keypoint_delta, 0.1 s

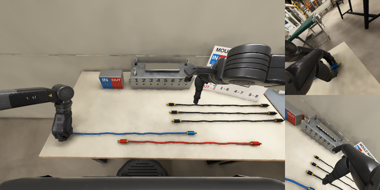R 199 346 297, 0 100 0, -1 0 100, 96, tips 15 -12 123, 23 104 125, 6 106 125, -10 40 67, -22 39 60. L -391 575 199, -10 99 -7, 0 7 100, 23, tips 16 -29 124, 23 -67 125, 6 -67 125, -10 -40 66, -22 -39 60. Base. Head 0 52. Camera 589, 0 79 61, 100 0 0

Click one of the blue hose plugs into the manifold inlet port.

R500500500499500500499500500t500500500i500502500m499500501r500500500l500500500 L500503500500499492500500505t499498501i500505500m500505500r500500500l500500500 B500500500
